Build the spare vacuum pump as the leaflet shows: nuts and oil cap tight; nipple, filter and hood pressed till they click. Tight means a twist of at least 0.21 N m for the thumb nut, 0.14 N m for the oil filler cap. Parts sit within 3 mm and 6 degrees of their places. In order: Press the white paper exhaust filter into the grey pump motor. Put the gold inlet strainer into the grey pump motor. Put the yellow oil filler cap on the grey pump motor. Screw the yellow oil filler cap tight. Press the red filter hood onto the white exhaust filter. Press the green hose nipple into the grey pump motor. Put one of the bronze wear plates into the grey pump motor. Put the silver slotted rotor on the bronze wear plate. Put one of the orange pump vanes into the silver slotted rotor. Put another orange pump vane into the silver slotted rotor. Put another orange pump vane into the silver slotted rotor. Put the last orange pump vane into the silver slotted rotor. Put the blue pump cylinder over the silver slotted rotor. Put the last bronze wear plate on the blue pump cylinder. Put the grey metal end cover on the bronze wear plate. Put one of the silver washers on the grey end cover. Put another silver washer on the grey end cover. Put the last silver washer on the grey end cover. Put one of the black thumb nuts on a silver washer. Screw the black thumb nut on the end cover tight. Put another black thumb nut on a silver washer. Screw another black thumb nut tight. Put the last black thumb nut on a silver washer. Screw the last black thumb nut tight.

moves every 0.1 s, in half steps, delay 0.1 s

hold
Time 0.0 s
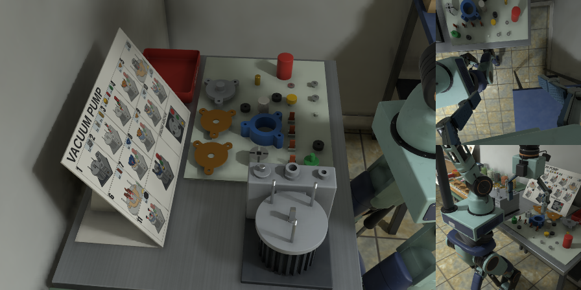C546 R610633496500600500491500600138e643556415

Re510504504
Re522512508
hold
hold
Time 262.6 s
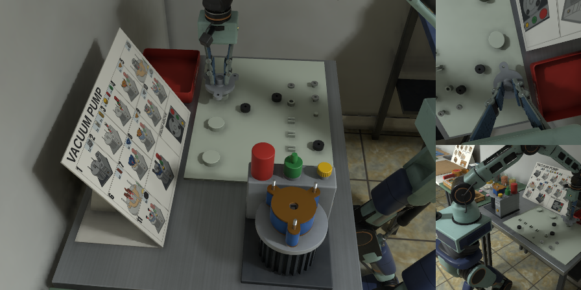C546 R496695495500600500400500509023e565586459

R508430475
R514430459
R518430446
R520434443
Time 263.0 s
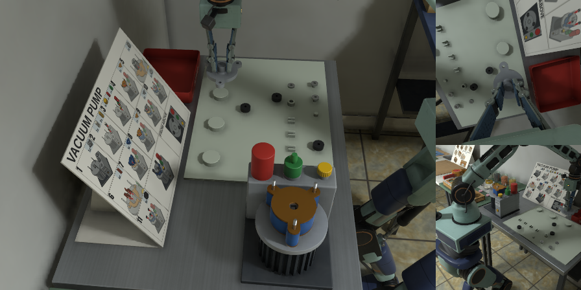C546 R498680487499600500400499509023e571575453

R520436443
R520434443
R519434442
R519434442
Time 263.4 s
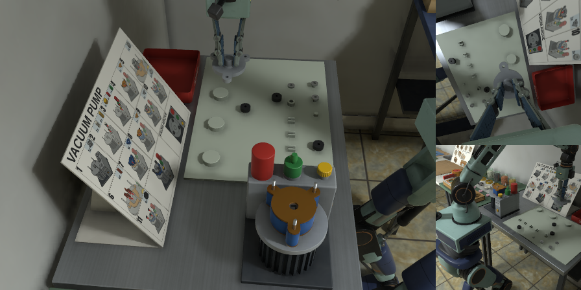C546 R502668476500600500400499509023e577567446

R520438443
R520440441
R518446434
R518456425
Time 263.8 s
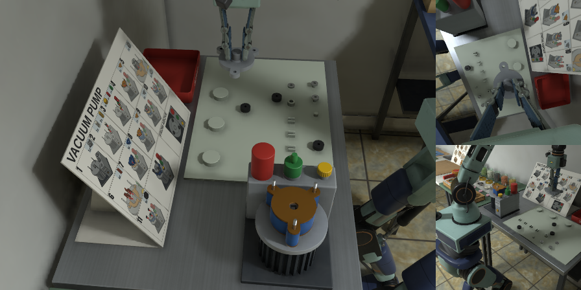C546 R506654463500600500400500509023e586560438

R520472419
R521484415
R521492412
R520496414
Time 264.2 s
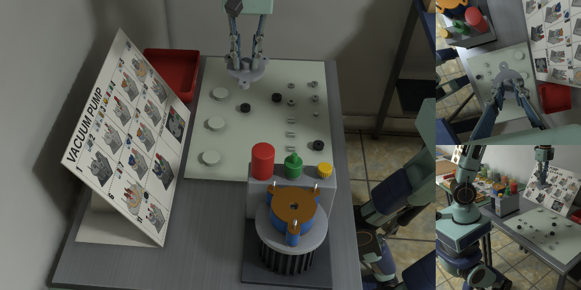C546 R511649443500600501400500509023e595554429

R518498415
R518498415
R520500414
R521500409
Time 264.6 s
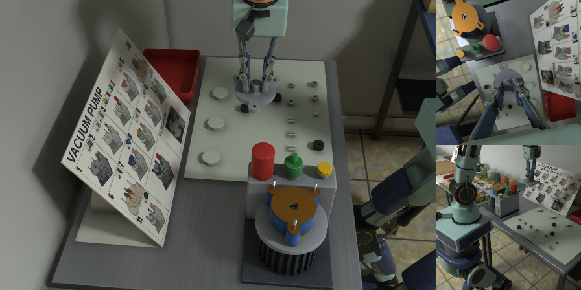C546 R516649424500600500400500509023e599551423

R521498409
R521498409
R520496411
R518496412
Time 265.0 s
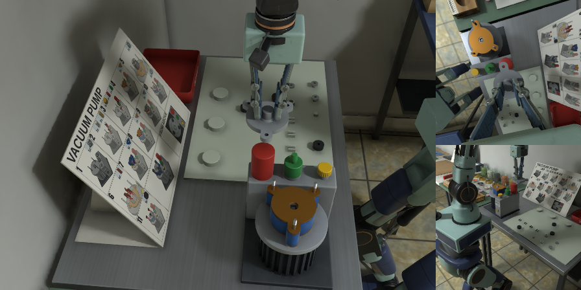C546 R520649404500600501400500509023e602550419

R518496415
R521500415
R524506418
R526510422
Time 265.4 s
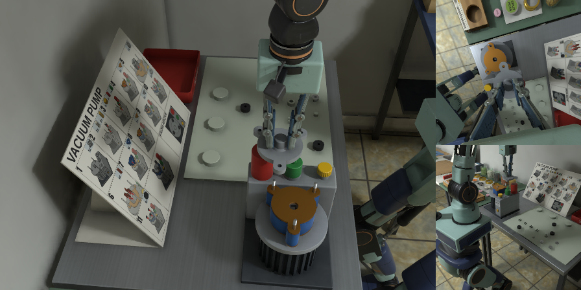C546 R525649386500600501400500509023e602550415

R524514430
R523518440
R516526464
R506530484
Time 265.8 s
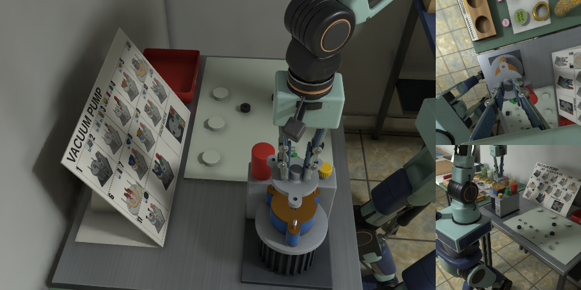C546 R529653373500600501400500509023e601551412

R500526497
R498518499
R500510500
hold
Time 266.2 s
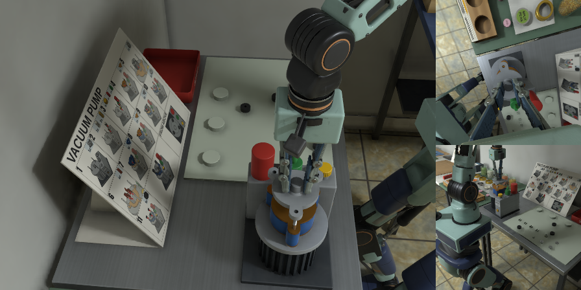C546 R529658372500600500400500509023e599551412

hold
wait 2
R500500500
R500504500
R501508498
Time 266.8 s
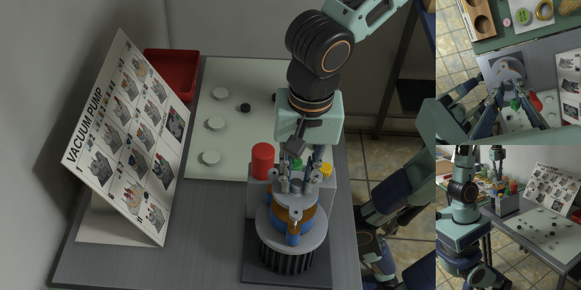C546 R529659372500600500400500509023e599552412

R501508498
R501508498
R500508500
R500508500
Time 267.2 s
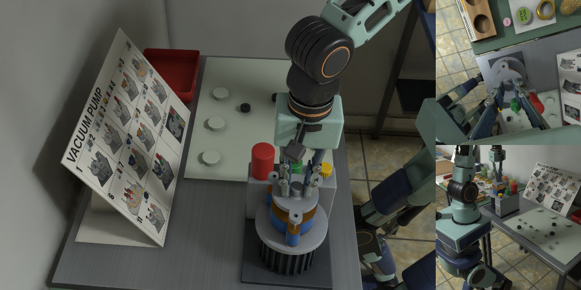C546 R529661372500600500400500509023e598552412

R500508500
R501508498
R500508500
R500508500
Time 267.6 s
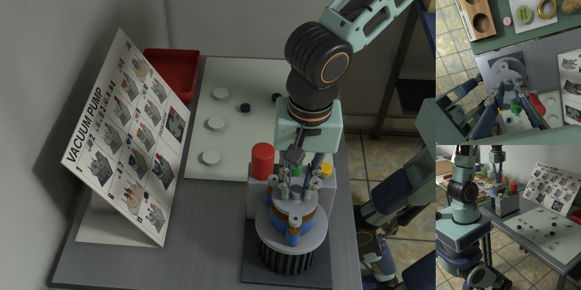C546 R529663372500600500400500509023e597552412

R500508500
R500506500
R500506500
R500508500
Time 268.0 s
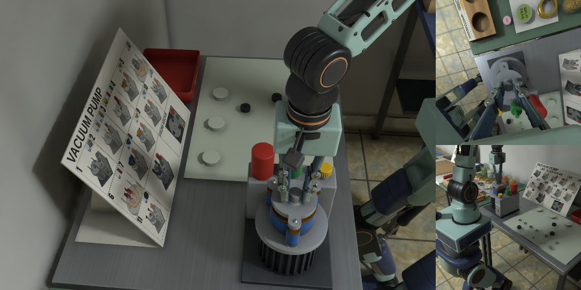C546 R529665372500600500400500509023e596553412

R500508500
R500508500
R502508501
R502508501
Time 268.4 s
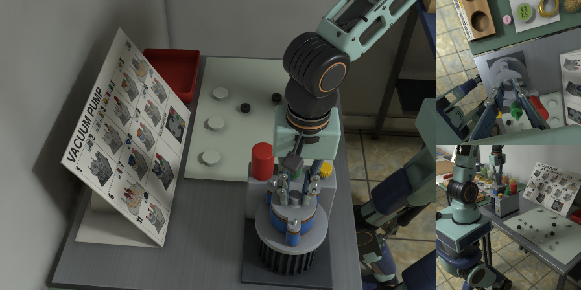C546 R529667372500600500400500509023e595553411

R500508500
R498508499
R500498500
hold
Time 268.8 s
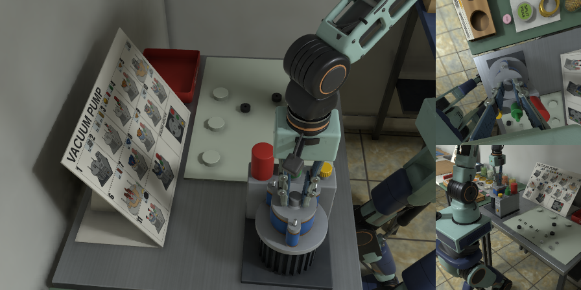C546 R530667372500600500400500509023e595553411

hold
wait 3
R500500500500500500514
R500500500500500500511
hold
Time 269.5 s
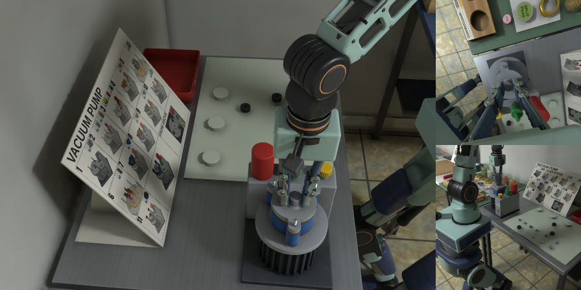C546 R530667372500600500400500509027e595553411

hold
hold
hold
R500494500
R501484498
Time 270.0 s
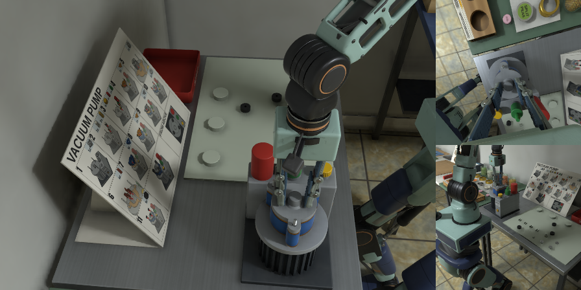C546 R530667372500600500400500509034e595553411

R501470498
R500460503
R504454517500502500500
R508452536
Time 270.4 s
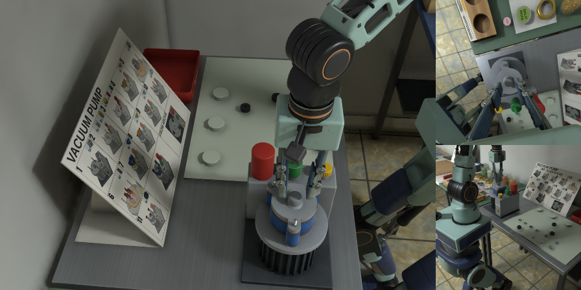C546 R530658373500600500400500510034e600551412

R517468557500506497500
R520488574500508497500
R521502582500508500500
R521504585500508500500
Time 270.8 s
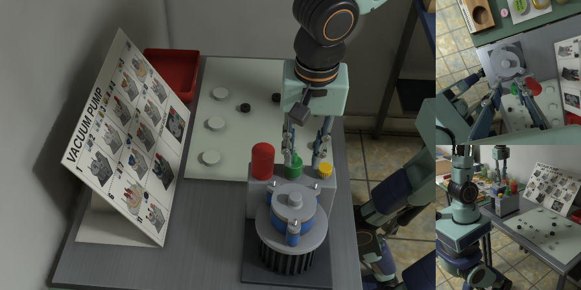C546 R534655388500600499401500514034e610548415

R524504588501508498500
R526504589501508498503
R524504588503506500503
R521506588503506500503
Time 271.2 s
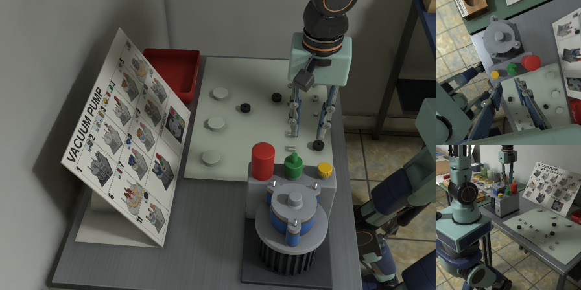C546 R539655408500600500402500520037e618547417

R520506589501508498495
R521508588500508500500
R523512586500508500500
R523516586503508500500
